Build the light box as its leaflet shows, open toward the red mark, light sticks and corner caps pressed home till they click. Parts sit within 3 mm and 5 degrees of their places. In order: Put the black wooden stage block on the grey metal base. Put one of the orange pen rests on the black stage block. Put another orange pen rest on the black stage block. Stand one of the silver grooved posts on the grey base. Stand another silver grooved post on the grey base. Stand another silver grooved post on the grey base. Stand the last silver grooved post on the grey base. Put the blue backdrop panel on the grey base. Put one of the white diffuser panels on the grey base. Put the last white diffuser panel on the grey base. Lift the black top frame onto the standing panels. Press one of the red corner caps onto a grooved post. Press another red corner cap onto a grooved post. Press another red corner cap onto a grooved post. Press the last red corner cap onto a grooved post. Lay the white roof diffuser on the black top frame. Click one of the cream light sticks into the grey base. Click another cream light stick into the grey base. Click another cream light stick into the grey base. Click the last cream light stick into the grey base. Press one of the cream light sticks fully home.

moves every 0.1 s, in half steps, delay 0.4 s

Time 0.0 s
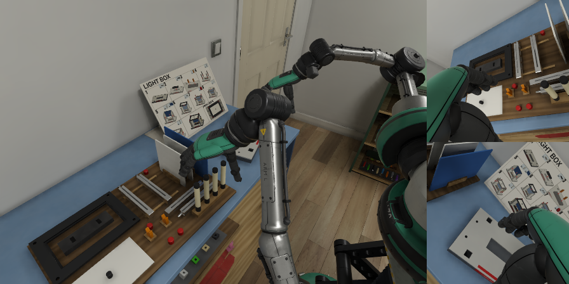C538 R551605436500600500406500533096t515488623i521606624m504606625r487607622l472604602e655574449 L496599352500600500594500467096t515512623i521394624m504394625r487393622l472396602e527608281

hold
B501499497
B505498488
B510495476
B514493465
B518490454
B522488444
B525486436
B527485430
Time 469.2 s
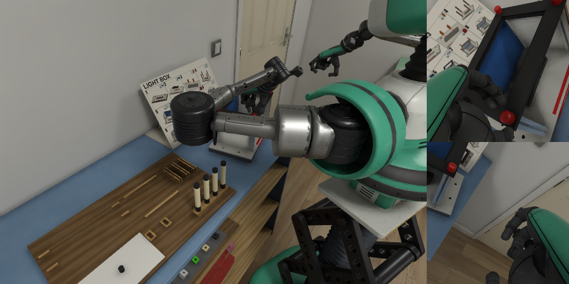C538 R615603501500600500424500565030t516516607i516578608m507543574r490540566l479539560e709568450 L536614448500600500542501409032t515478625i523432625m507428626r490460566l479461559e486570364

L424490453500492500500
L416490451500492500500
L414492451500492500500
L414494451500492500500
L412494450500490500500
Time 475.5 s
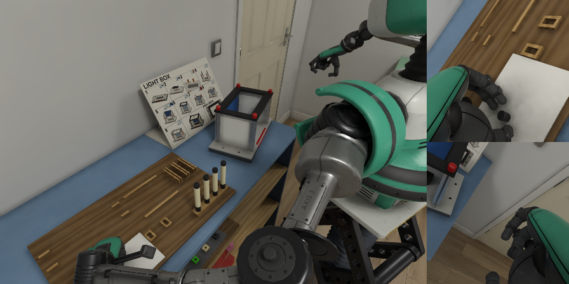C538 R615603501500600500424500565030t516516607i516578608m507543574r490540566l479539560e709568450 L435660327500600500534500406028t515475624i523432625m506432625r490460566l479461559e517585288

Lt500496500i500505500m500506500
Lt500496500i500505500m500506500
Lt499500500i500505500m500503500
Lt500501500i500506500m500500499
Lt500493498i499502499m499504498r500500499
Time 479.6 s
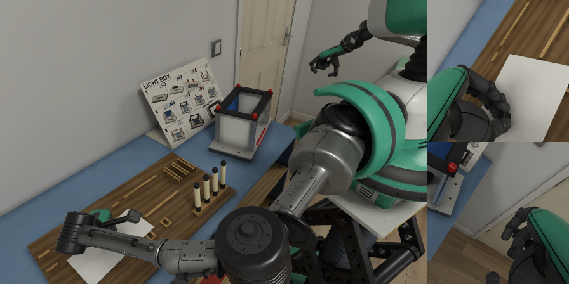C538 R614603501500600500424500565030t516516607i516578608m507543574r490540566l479539560e709568450 L427649341500600500534500406004t516464624i524445625m507445626r490457556l478458551e510580293

L501496504
L503490511
L507482521
L512470532
L515458542500498500500
L517454549e508494494
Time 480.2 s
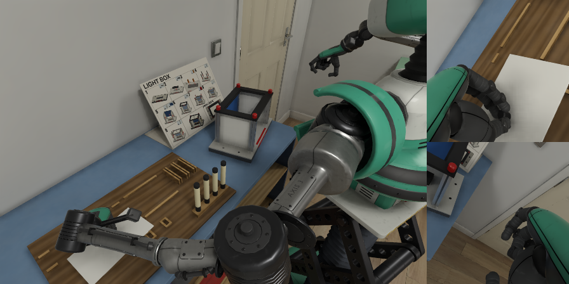C538 R614603501500600500424500565030t516516607i516578608m507543574r490540566l479539560e709568450 L427649341500600500534500406004t516464624i524445625m507445626r490457556l478458551e509580293

L520454554
L520452555501498502500
L522454554
L528452554500498500500
L534456555500498500500
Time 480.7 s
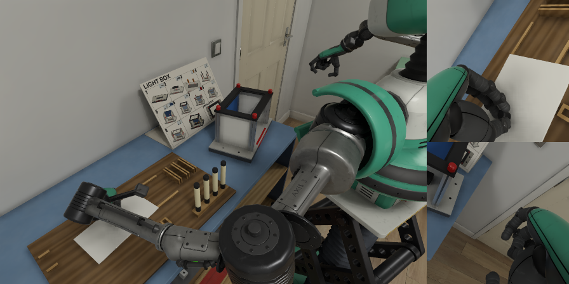C538 R614603501500600500424500565030t516516607i516578608m507543574r490540566l479539560e709568450 L431639352500600500535500406004t516464624i524445625m507445626r490457556l478458551e511578292

L534460555
L535462554502496501500
L537460554
L538460557500498500500
L537460559499498502500e487498509
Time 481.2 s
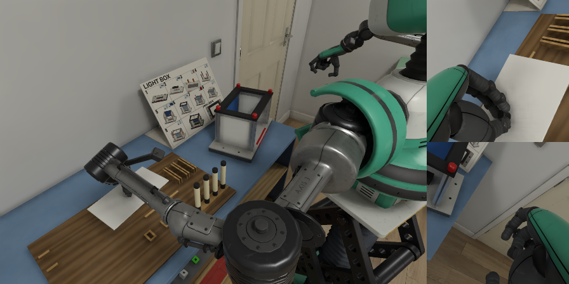C538 R614603501500600500424500565030t516516607i516578608m507543574r490540566l479539560e709568450 L438627366498600500537501407004t516464624i524445625m507445626r490457556l478458551e511575291

L535462558499496502500
L536460556
L537464554500498500500
L537464552500496500500
L537464554
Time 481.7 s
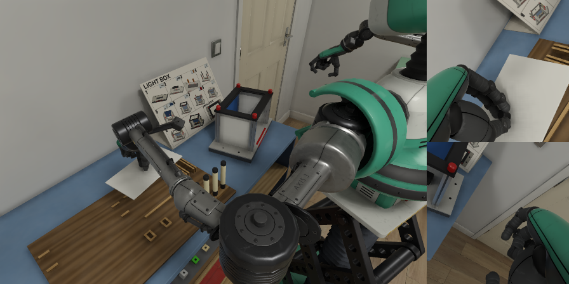C538 R614603501500600500424500565030t516516607i516578608m507543574r490540566l479539560e709568450 L448617381497600500539501408004t516464624i524445625m507445626r490457556l478458551e509573292

L540466555501498502500
L542470558501498502500
L544478558500496500500
L546486559
L546490559499498502500
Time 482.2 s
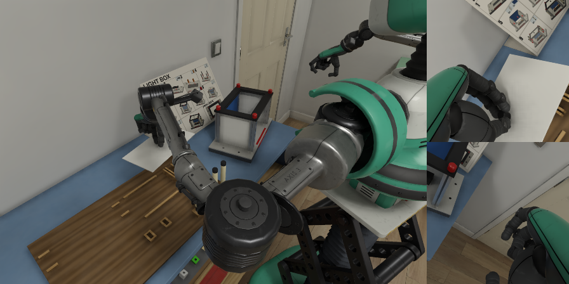C538 R614603501500600500424500565030t516516607i516578608m507543574r490540566l479539560e709568450 L458607396497600500542502409004t516464624i524445625m507445626r490457556l478458551e504571297

L546492559501498502500
L546494557
L547494555500498500500
L546494557499496502500
L548496557
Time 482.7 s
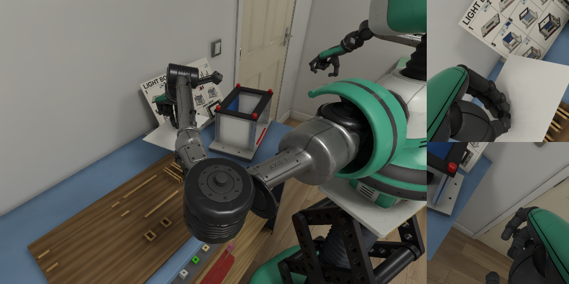C538 R614603501500600500424500565030t516516607i516578608m507543574r490540566l479539560e709568450 L470603412495600500544502410004t516464624i524445625m507445626r490457556l478458551e497569306

L550496558500498500500
L550496558500498500500
L548496557501496502500e478490569
L548496559
L548496557
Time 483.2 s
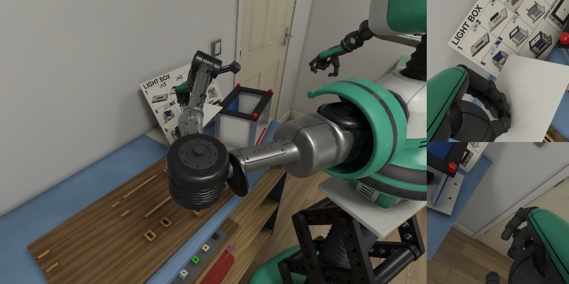C538 R614603501500600500424500565030t516516607i516578608m507543574r490540566l479539560e709568450 L483602427494600500546503411004t516464624i524445625m507445626r490457556l478458551e490568319

L546500557500498500500e489488574
L546500557
L548500559
L550500558500498500500
L553502555
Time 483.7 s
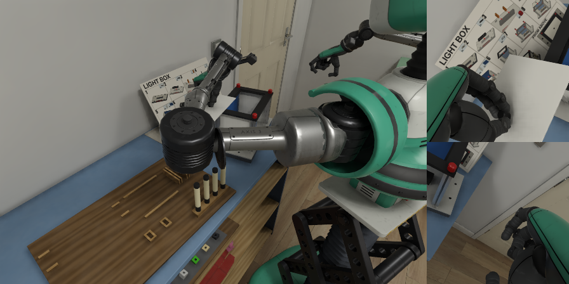C538 R615603501500600500424500565030t516516607i516578608m507543574r490540566l479539560e709567450 L496602443493600500548503412004t516464624i524445625m507445626r490457556l478458551e485566338

L554502553501498502500t501478491i497509496m499512493
L554500551
L552500550e520490570
Re500498500 L550502552
L550502552500498500500
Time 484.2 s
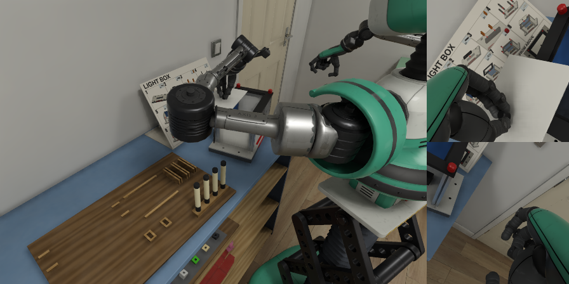C538 R614603501500600500424500565030t516516607i516578608m507543574r490540566l479539560e709568450 L509602458493600500550503413004t516464624i524445625m507445626r490457556l478458551e485564358

L549500554
L548506549
L542504543502500501500
L529510531
L516518517
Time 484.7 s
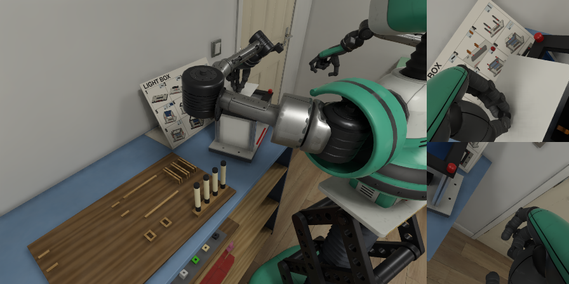C538 R614603501500600500424500565030t516516607i516578608m507543574r490540566l479539560e709567450 L523603472492600500551504414004t516464624i523445625m507445626r490457556l478458551e491561377

L507522506
L501522502
L502516501
L502512501
hold
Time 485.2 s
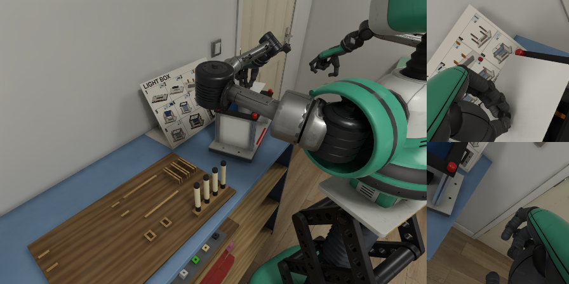C538 R615603501500600500424500565030t516516607i516578608m507543574r490540566l479539560e709568450 L531606481492600500551504414004t516464624i523445625m507445626r490457556l478458551e497563389

L500502500
hold
hold
hold
L500500500
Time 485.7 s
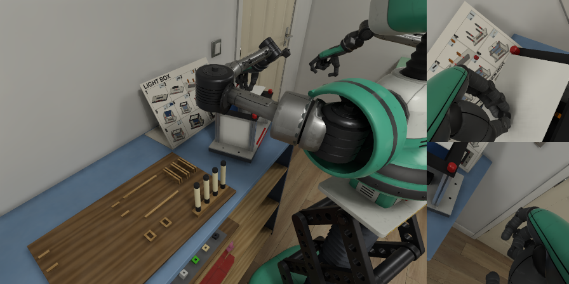C538 R615603501500600500424500565030t516516607i516578608m507543574r490540566l479539560e709568450 L531610481492600500551504414004t516464624i523445625m507445626r490457556l478458551e497565390

L501504498
L501508498499500502500
L500512500
L500514500499500502500
L502516501499500502500
L502516501
L502514501499500502500
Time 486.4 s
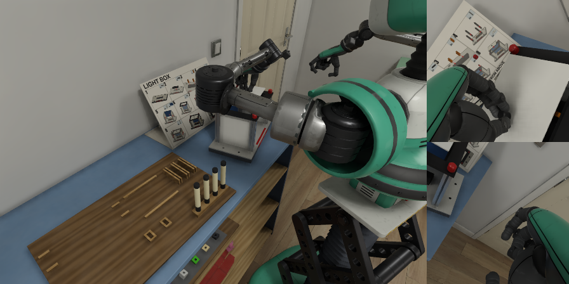C538 R615603501500600500424500565030t516516607i516578608m507543574r490540566l479539560e709568450 L531611481491600500551504414004t516464624i523445625m507445626r490457556l478458551e497565390

L502508499
L502504499
Li498509497m498514493
hold
hold
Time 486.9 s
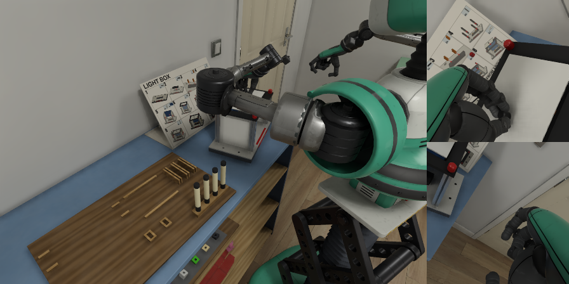C538 R614603501500600500424500565030t516516607i516578608m507543574r490540566l479539560e709568450 L531616481490599499551505414004t516464624i523445625m507445626r490457556l478458551e498567390

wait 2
L500500500
L501500502
L502502501
L500502500
L499502498
L501502498t500479491m497514492
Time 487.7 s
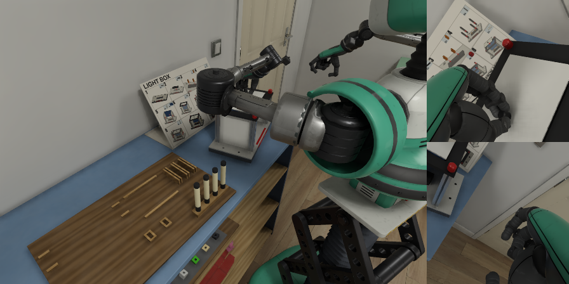C538 R615603501500600500424500565030t516516607i516578608m507543574r490540566l479539560e709568450 L531616481490599499551505414004t516464624i524444625m508445626r490457556l478458551e498567391

L501504498
hold
L500502500
L499504502t501480492i498511496m502510494
hold
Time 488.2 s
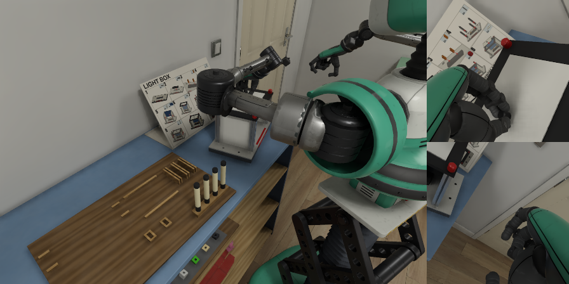C538 R615603501500600500424500565030t516516607i516578608m507543574r490540566l479539560e709568450 L532617481490599499551505414004t515464624i524444625m506445626r490457556l478458551e498568391

hold
hold
Lt500485494i498508497m500508496
Lt500495498i499503499m500503499
Lt500501500i500499500m500499500
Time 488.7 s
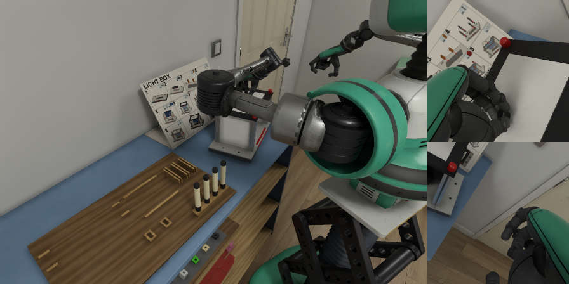C538 R615603501500600500424500565030t516516607i516578608m507543574r490540566l479539560e709568450 L532618482490599500551505414002t515463624i524444625m505447625r490457556l478458551e498568391

Lt500501500m500499500
Lt500501500i500498500m500498500
Lt500502500i500498500m500497500
Lt500505500i500493500m500492500r500501501l500501501
Lt500510500i500488499m501485500r500503503
Lt500507500i499491499m502488500r500502506l500502505
Li499496500m502494500l500501504
Lr500500503
Lm500501500r500500502l501501503
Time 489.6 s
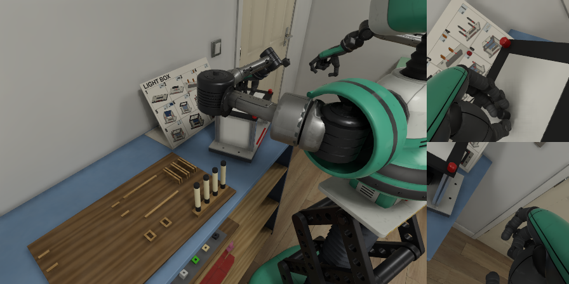C538 R615603501500600500424500565030t516516607i516578608m507543574r490540566l479539560e709568450 L532618482490599499551505414015t516469624i525438626m504440625r490458556l478459551e498568391

Lr500500502
Lr500500502l501501503
Lr500500502
Lr500500502
Ll500499501
L500496500
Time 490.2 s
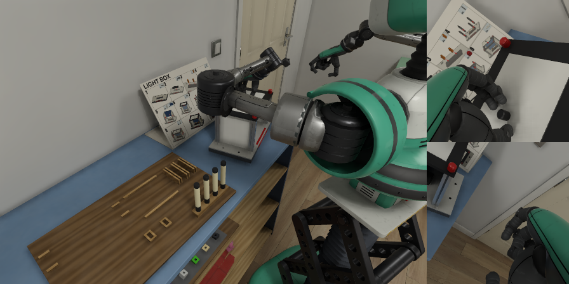C538 R615603501500600500424500565030t516516607i516578608m507543574r490540566l479539560e709568450 L532618482490599499551505414028t515474624i524431625m506432625r490460563l479461558e498568391

L500490500
L500482500
L500474500e500482500
L500466500
L501466498
L495466495
L484474477501502496500
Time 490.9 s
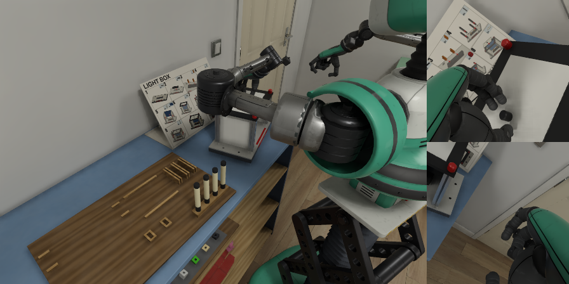C538 R615603501500600500424500565030t516516607i516578608m507543574r490540566l479539560e709568450 L532616482490599500551505414028t515474624i524431625m506432625r490460566l479461560e498567391

L469480456502504494500t500501500m500499500
L452488434502504492500
L441492421503506488500i500499500e452504397
L438494418503506488500
L440490420503506488500t500501500m500499500
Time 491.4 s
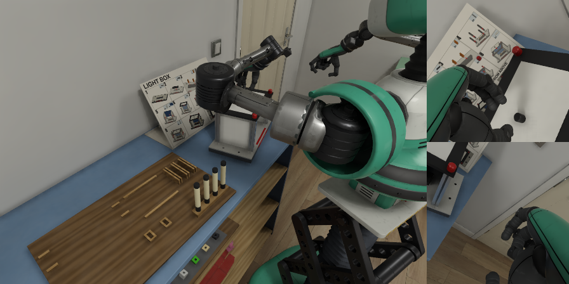C538 R615603501500600500424500565030t516516607i516578608m507543574r490540566l479539560e709568450 L530608480491600500551505414028t515474624i524431625m506432625r490460566l479461560e497564388

L441494423501506488500
L438496424501506488500
L439498422501504488500
L440498418503504488500
L443498415503506488500
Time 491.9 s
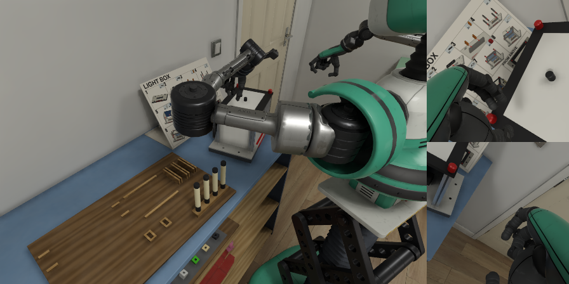C538 R614603500500600500424500565030t516516607i516578608m507543574r490540566l479539560e709568450 L516605460500600504547503412030t515475624i524431625m506431625r490460566l479461560e486565362

L446500412503508488500i500499500
L455504410503508488500
L464512409501508490500
L466518407501510490500
L466518407503510488500e556506412
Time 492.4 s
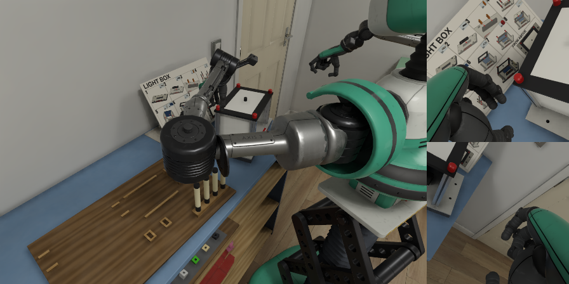C538 R614603501500600500424500565030t516516607i516578608m507543574r490540566l479539560e709568450 L500605439511599506542501409031t515476624i524430625m506430625r490460566l479461560e486568331

L466518407503510488500
L464516407503510488500
L465516405503510488500e556512443
L469516404503510490500
L475516412502508492500
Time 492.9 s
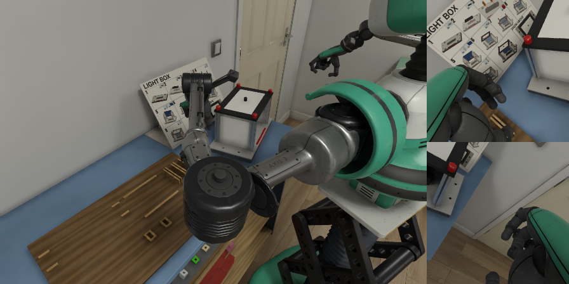C538 R615603501500600500424500565030t516516607i516578608m507543574r490540566l479539560e709568450 L490608414521597508535500406031t515476624i524430625m506430625r490460566l479461560e499569304

L483522422500506492500
L498526435
L510532443
L516534452500502500500e542512477
L513532462
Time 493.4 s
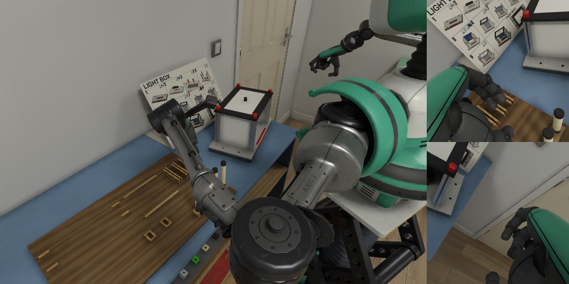C538 R615603500500600500424500565030t516516607i516578608m507543574r490540566l479539560e709567450 L482612389530595510527501404031t515476624i524429625m506430625r490460566l479461560e514572289

L509532477
L503532490498500499500
L501528498
L500524500
L500514500
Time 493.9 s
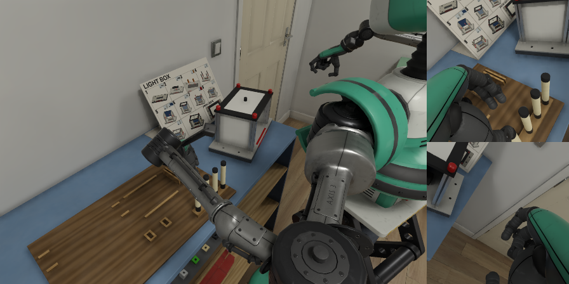C538 R615603501500600500424500565030t516516607i516578608m507543574r490540566l479539560e709567450 L484620375533594510525501403031t515476624i524429625m506430625r490460566l479461560e525574282

L500504500
L500500500
hold
hold
hold
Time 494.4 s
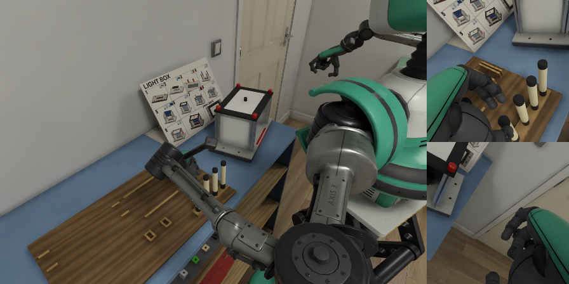C538 R614603501500600500424500565030t516516607i516578608m507543574r490540566l479539560e709567450 L484627374533594509525500403031t515476624i524429625m506430625r490460566l479461560e526574282

L500502500
L498504499
L497508497
L497512497
L498512499
L498512499
L498512499
L498512499
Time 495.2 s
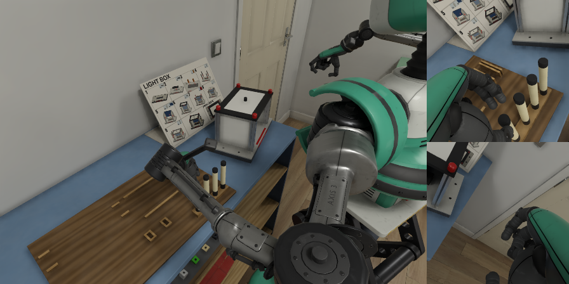C538 R615603501500600500424500565030t516516607i516578608m507543574r490540566l479539560e709567450 L484628373533594509525500403031t515476624i524429625m506430625r490460566l479461560e525574282

L500512500
L500510500
L499508502
L499506502
hold
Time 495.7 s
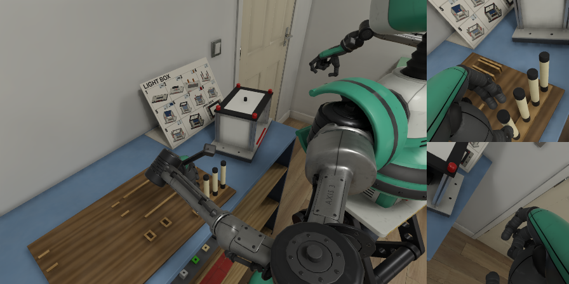C538 R615603501500600500424500565030t516516607i516578608m507543574r490540566l479539560e709567450 L483632373533594509525500403031t515476624i524429625m506430625r490460566l479461560e525575282

hold
hold
Lt500496500i500505500m500504500
hold
Li500505500m500504500
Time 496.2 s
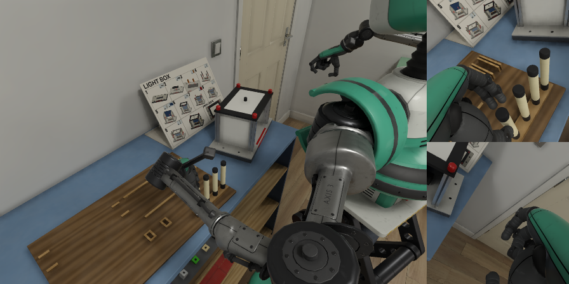C538 R615603501500600500424500565030t516516607i516578608m507543574r490540566l479539560e709567450 L483634373533594509525500403031t515476624i524429625m506430625r490460566l479461560e524575282

Lt500497500i500505500m500504500
Li500505500m500504500
Lt500497501i500505500m500504501
Lt500497501i500505500m500504501
Lt499496500i500505500m500505500
Lt499499500i500501500m500506500
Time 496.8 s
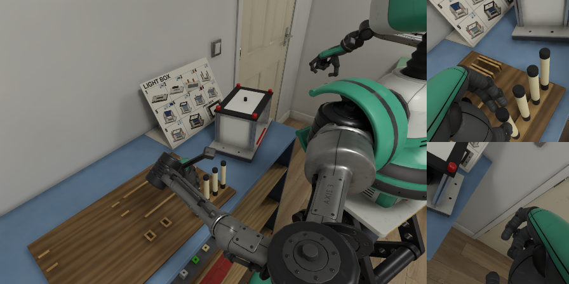C538 R615603501500600500424500565030t516516607i516578608m507543574r490540566l479539560e709567450 L483634373533594509525500403020t515471624i524437626m506436625r490460566l479461560e524575282

Lm500506499
Lm500503499
Lt501489497i499506498m500503498r500500499l500500499
Lt502483495i499509497m500505497r500500497l500500497
Lt501486496i499507498
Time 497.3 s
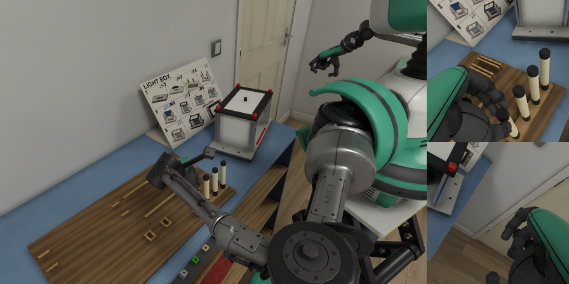C538 R615603501500600500424500565030t516516607i516578608m507543574r490540566l479539560e709567450 L483634373533594509525500403013t515470625i524441626m506443626r490460566l479461560e524575282

Lt502485496i498508498m500507497r500500497l501500497
L500498500t502483494i498509497m499508496r500500497
L501496498t502482494r500500497l501499498
L501492498i498510496r500500497l500500498
L500488500t503482494m500509495r500500497l500500498
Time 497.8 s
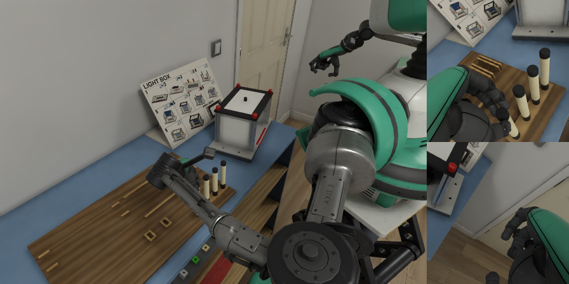C538 R614603501500600500424500565030t516516607i516578608m507543574r490540566l479539560e709567450 L483634373533594509525500403010t515468624i524442626m507443626r490460563l479461557e524575282

L502484501r500499497l500500498
L502482501t504481493l500499498
L500480500i498510496m499510495
L500480500t504480493r499499499l500499499e505506497
L500476500i497511496
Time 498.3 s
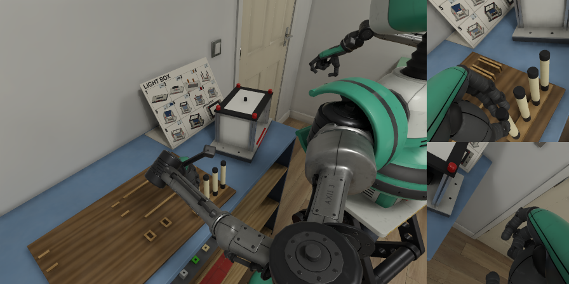C538 R615603501500600500424500565030t516516607i516578608m507543574r490540566l479539560e709567450 L483632373533594509525500403009t514467624i524443626m507443625r491460558l479460553e525575282

L500472500r499499499l500499499
L500474500t504479493i497512496m499511495r500498499
L500482500
L500490500
Lt504478492i497513495m499511494
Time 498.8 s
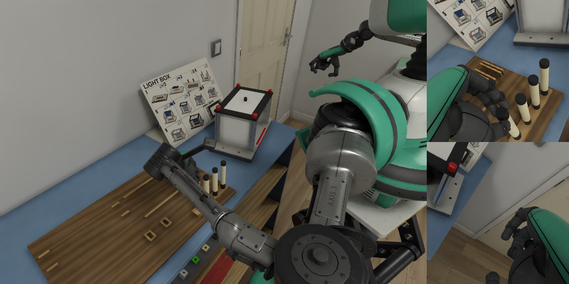C538 R614603501500600500424500565030t516516607i516578608m507543574r490540566l479539560e709568450 L483626373533594509525500403009t514467624i524442626m507443625r490459557l479459552e525575282

hold
Lt504477492
hold
hold
L498500501
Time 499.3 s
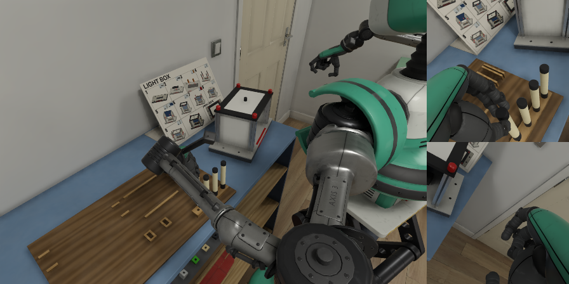C538 R615603501500600500424500565030t516516607i516578608m507543574r490540566l479539560e709568450 L483623373533594509525500403009t515467624i524442626m507443626r490457556l478458551e526574282

L490496512500496500500
L480490526500492500500
L474486540500490500500
L470484556501484502500
L481486567501480502500
L500490573502478501500
L519492578501474502500e469490522
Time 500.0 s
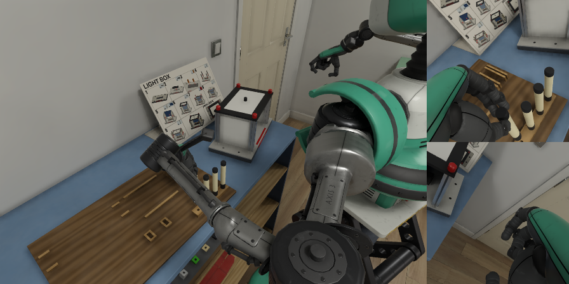C538 R615603500500600500424500565030t516516607i516578608m507543574r490540566l479539560e709568450 L481622376533594510528500404009t515467624i524442626m506443626r490457556l478458551e523574283

L533496582501472502500
L539498582501472502500
L542500579501474502500
L543500577501474502500
L545500577502472501500
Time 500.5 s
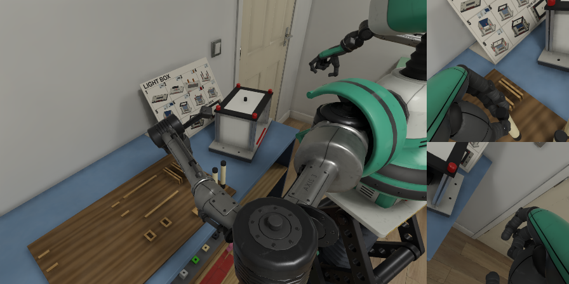C538 R614603501500600500424500565030t516516607i516578608m507543574r490540566l479539560e709567450 L479619394530594516545501411009t515467624i524442626m506443626r490457556l478458551e513571289

L545502577502474501500
L543508577502476501500
L543512575502478501500
L543516575499480502500
L540516572499480502500
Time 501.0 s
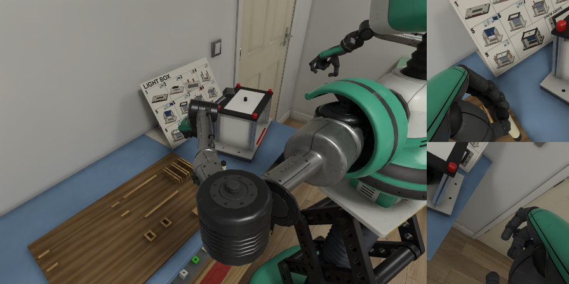C538 R615603501500600500424500565030t516516607i516578608m507543574r490540566l479539560e709567450 L489620415523594523565502424009t515467624i524442626m506443626r490457556l478458551e501568300

L535514568502482501500
L528512556502488501500
L521510541500494500500
L515510529
L510510524
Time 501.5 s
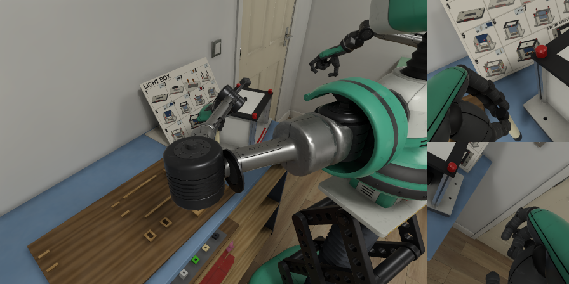C538 R614603501500600500424500565030t516516607i516578608m507543574r490540566l479539560e709567450 L501623436517595527579503439009t515467624i524442626m506443625r490457556l478458551e488571325

L507508519
L508506515
L505504510
L503502505
L499502502t505478492i498514494
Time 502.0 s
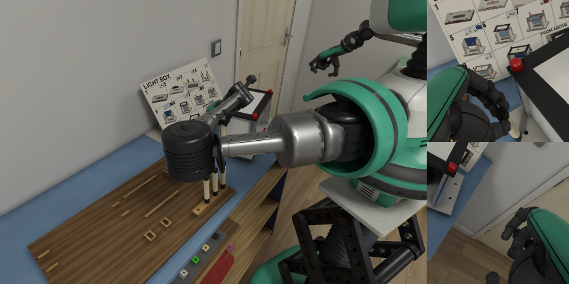C538 R615603501500600500424500565030t516516607i516578608m507543574r490540566l479539560e709567450 L506626447516594529582503443009t515467624i524442626m506443625r490457556l478458551e485573340

hold
hold
hold
hold
L500500500
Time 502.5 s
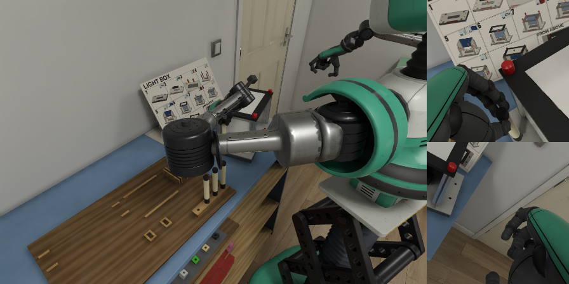C538 R615603501500600500424500565030t516516607i516578608m507543574r490540566l479539560e709567450 L507627449516594529582503443009t515467624i524442626m506444625r490457556l478458551e484574343

L501502502501500502500
L503504505
L503506505
L500504506499500502500e499496510
L501502504
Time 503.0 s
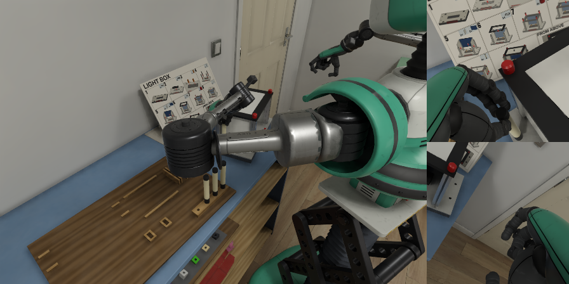C538 R615603501500600500424500565030t516516607i516578608m507543574r490540566l479539560e709567450 L507628449516594529582504443009t516467624i525443626m507444625r490457556l478458551e484574343

L501500504
L499502502
hold
hold
hold
